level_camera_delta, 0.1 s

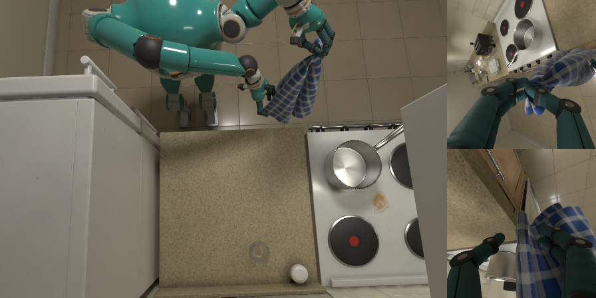R 166 1055 375, 42 87 -26, 33 12 94, 54, tips 0 -36 145, 12 36 146, -12 35 147. L 269 720 415, 61 72 -34, -66 69 29, 0, tips 0 16 142, 12 3 144, -12 3 144. Camera 1152, -1 98 19, 100 1 0

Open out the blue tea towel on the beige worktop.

R508506496500500500501t500499500i500500500m500500501 L500500500t500479489i500515490m500517490
